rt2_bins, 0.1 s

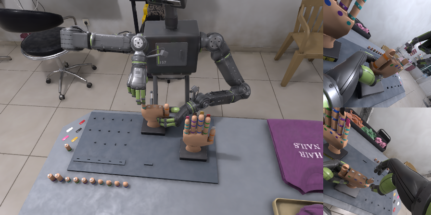R 403 -128 225, 8 -2 -100, 99 -8 8, 38, tips 15 20 124, 24 73 125, 6 73 125, -10 40 66, -21 39 60. L 410 -59 103, -9 -99 -15, -100 9 -1, 22, tips 15 -29 124, 24 -66 125, 5 -65 125, -11 -43 56, -22 -41 51. Base. Camera 1028 -11 871, -66 -4 -75, -2 100 -4

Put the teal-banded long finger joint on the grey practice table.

0 127 128 118 128 128 128 196 128 138 128 128 119 128 128 119 128 128 128 128 128 128 128 128 128 128 128 128 128 237 128 128 128 128 128 128 128 128 128 128 128 128 128 128 128 128 128 128
